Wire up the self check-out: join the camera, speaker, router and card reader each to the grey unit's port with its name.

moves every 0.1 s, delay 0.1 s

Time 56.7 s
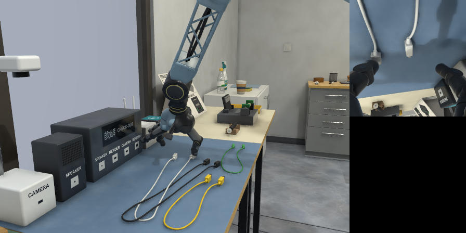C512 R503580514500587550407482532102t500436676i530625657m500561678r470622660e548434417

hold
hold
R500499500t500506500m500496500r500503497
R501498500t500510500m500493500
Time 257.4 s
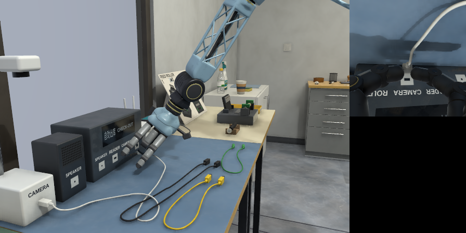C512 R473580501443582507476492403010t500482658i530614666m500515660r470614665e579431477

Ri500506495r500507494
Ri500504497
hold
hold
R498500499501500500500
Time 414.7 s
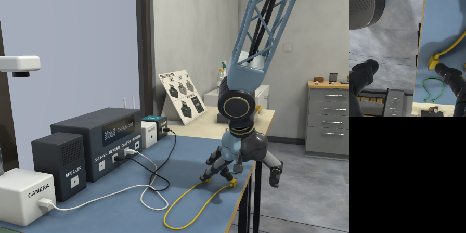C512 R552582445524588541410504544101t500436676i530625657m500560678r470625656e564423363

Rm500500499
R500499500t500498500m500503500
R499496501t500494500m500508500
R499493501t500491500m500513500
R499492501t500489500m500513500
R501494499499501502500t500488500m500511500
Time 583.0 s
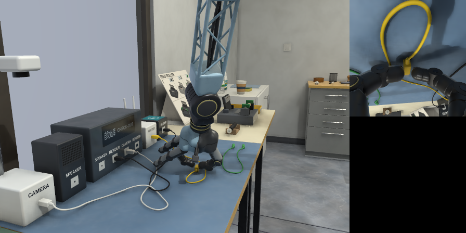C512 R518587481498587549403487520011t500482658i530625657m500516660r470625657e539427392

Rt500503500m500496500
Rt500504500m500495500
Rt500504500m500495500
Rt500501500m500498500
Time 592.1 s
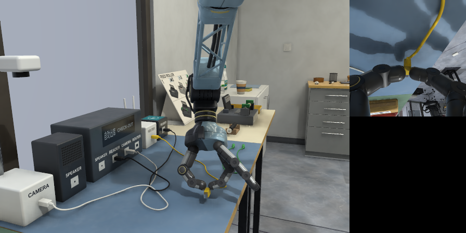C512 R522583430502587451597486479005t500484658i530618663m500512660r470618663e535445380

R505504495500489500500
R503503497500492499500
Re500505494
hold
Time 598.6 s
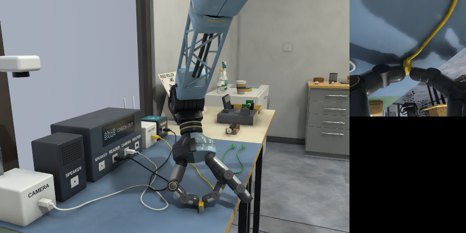C512 R516587420512586451599484496006t500484657i530607670m500513659r470607670e535449374

R496501501499500487500i500495503m500496499r500496502
R496501501499500486500t500502499i500495503r500495503
R497501501499500486500r500495503
R497501500500500488500r500496502
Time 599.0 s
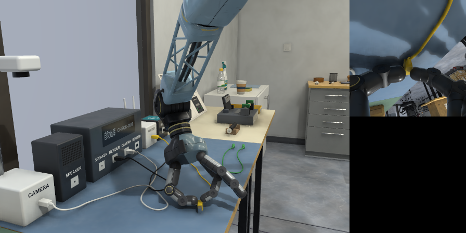C512 R515587421528582450594466497006t500485657i530602673m500513659r470602673e534456375

R498501500500500492500i500498500
hold
Ri500499500
hold
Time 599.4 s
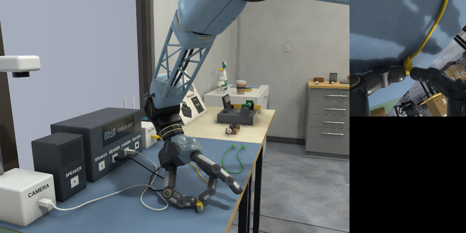C512 R515587421533580450591460497006t500485657i530600673m500513660r470600674e533458376

hold
R498501500500501501500t500501500m500498499
R496501501500502502500t500500501m500499500
R495501501500502504500t500499500m500501500
R495501501500501505500t500498500
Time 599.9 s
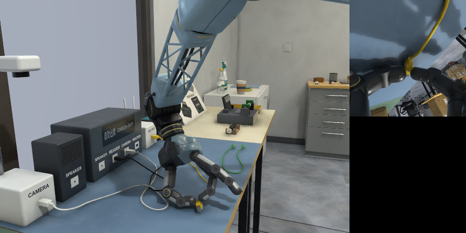C512 R513587421530581450592462495007t500485657i530600674m500515660r470600674e533457376

R495500500500501506500m500501500
R496498500500500507500
R497498500501500509500t500499500e503491495
R497499501501500511500i500501499r500502499
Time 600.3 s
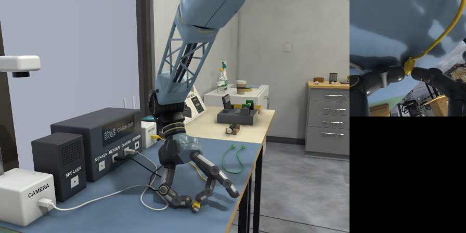C512 R512587421522584450596471495009t500483657i530600674m500516660r470600674e534454376

R497499500501500512500i500509495r500509495
R498499500501500510500i500512493r500512493
R499500500501500506500i500513492r500515490
Rt500499501i500512492r500514490
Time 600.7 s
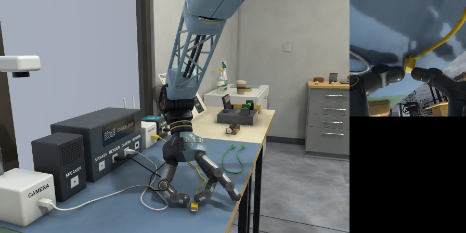C512 R510587421511586451599484494010t500483657i530611667m500516660r470611667e535450375

Ri500511492r500512491
Ri500509493r500508494
Ri500507495r500505496
R501500501499501501500t500497500m500503500
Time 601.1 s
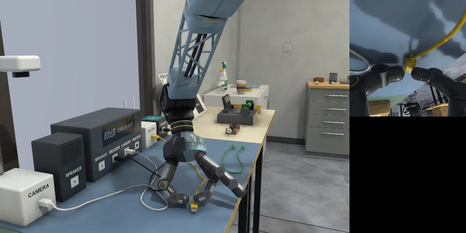C512 R510587421511586451599485494010t500482658i530622659m500516660r470624658e535450375

R502500504498504501500
R503500506497505501500
R503500507496506502500
R503501505497504502500
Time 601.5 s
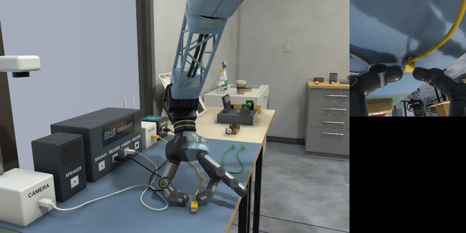C512 R511587423506585447598486489016t500480658i530624657m500518660r470625657e534449379

R502501503498502501500
hold
R500501500
hold
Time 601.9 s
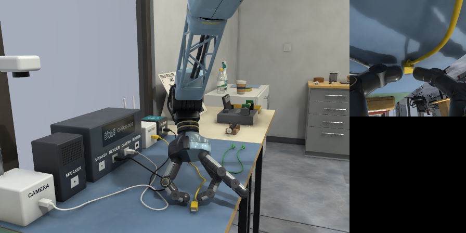C512 R512587423504584446598487487016t500480658i530624657m500518660r470625657e534449381

hold
hold
R500501500
R501502500
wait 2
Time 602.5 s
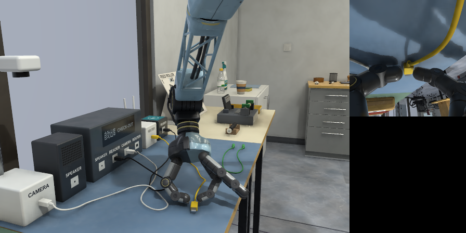C512 R512588423504584446598487487016t500480658i530624657m500518660r470625657e533450381

hold
Rt500505500m500497500
Rt500506500m500495500
hold
Rt500504500m500495500
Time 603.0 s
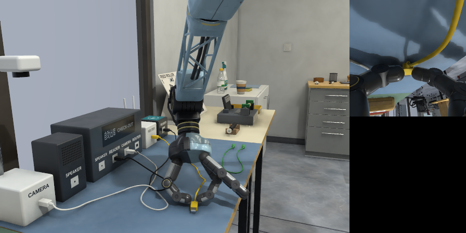C512 R512588423504584446598487487010t500483658i530624657m500516661r470625657e534450381

Rt500504497i500498502m500490495r500498501
R500501500t500510493i500494505m500481488r500495504
Rt500515489i500493506m500474481r500492507
Ri500492506m500474482r500493506
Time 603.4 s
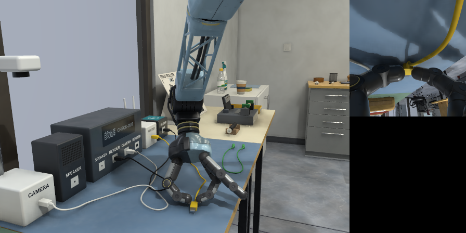C512 R512588423504584446598487487010t500483658i530620661m500516661r470617664e534450381

Rt500516490i500492506m500473482r500494504
Ri500492506r500495504
Ri500492505r500495503
Ri500492505r500494504
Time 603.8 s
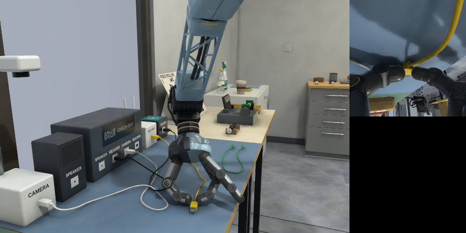C512 R512588423504584446598487487009t500484658i530611668m500516661r470610669e534450381

Ri500492505
R500500501i500492505r500495503
R500498502
R501495504
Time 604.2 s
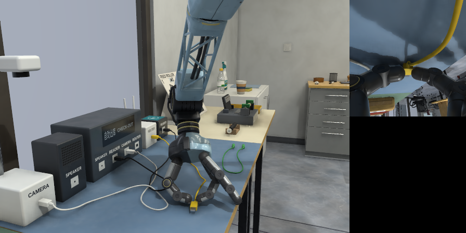C512 R512587424505584446598486487009t500483659i530605672m500516661r470604673e534449381

R501493505r500498501
R501492505
R501491505
R501491504i500499500r500498501
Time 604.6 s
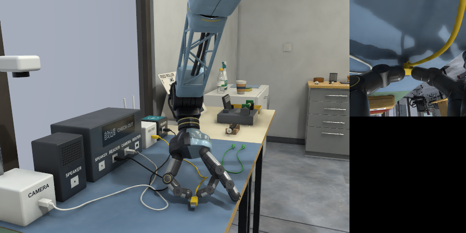C512 R512584426504584446598487487009t500483659i530600674m500516661r470602673e534447382

hold
R500498501
Ri500497501r500498501
hold
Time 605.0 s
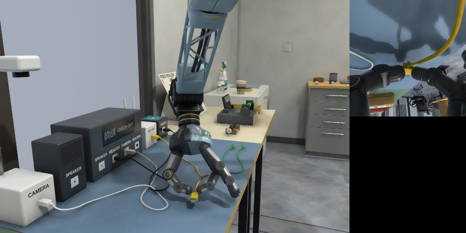C512 R512583426504584446598487487009t500483659i530598675m500516661r470600674e534446383

Ri500496501
Ri500515491r500513492
Ri500515491r500515491
Ri500515491r500515490
Ri500514490r500512491
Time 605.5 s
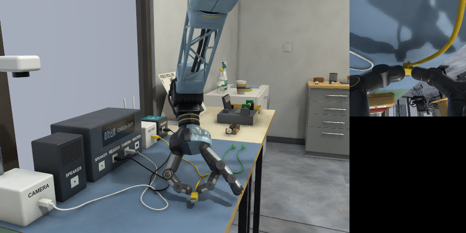C512 R512583426504584446598487487009t500483659i530608669m500516661r470612667e534446383

Ri500511492r500505496
Ri500509494r500506495
Ri500506496r500505495
Ri500505496r500505495
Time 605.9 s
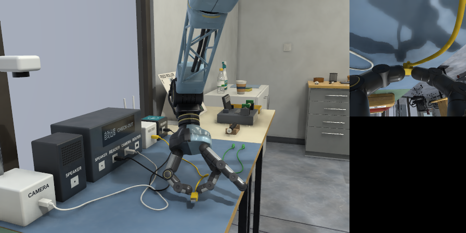C512 R512583426504584446598487487009t500483659i530623659m500516661r470618662e534446383

hold
hold
R499497503500503500500
R498494506501506501500
R497489511501510503500e502491503
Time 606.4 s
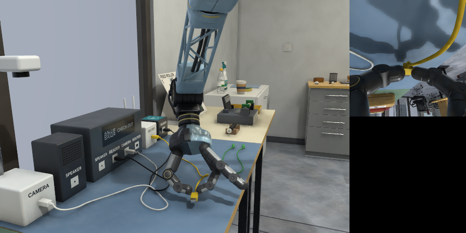C512 R512582427503584446598487485009t500483659i530625656m500516661r470618663e534445383

R496487514501513503500
R494485517501515503500
R493485519502516503500
R492487521502517503500
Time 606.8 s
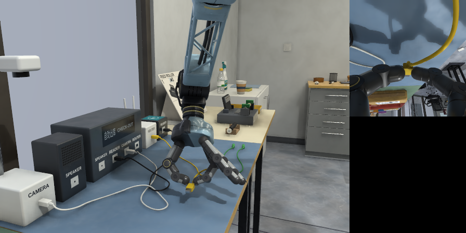C512 R509577433490585448594491467009t500483659i530625656m500516661r470618663e535440386

R492489521501517502500
R491491522500517501500
R491493522500516501500
R490494522501517501500
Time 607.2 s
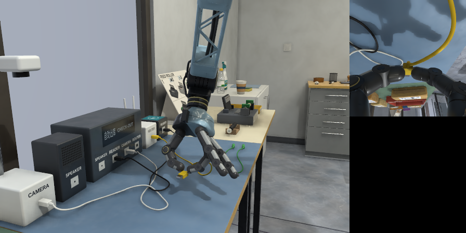C512 R506573442476585453584493446009t500483659i530625656m500516661r470618663e536436391

R490495522501517500500
R489495522500517500500e500498506
R489496523500517500500
R489497525500517500500
